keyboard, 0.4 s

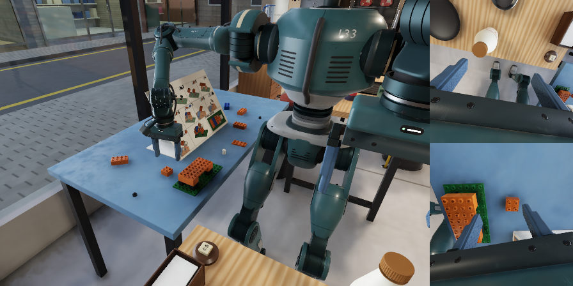R -163 474 731, 0 100 0, -95 0 33, 70. L 204 216 236, 0 100 0, -86 0 50, 110. Base. Camera 575, 0 50 86, 100 0 0

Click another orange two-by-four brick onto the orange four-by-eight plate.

R> a73 r4 w26 q11 z4
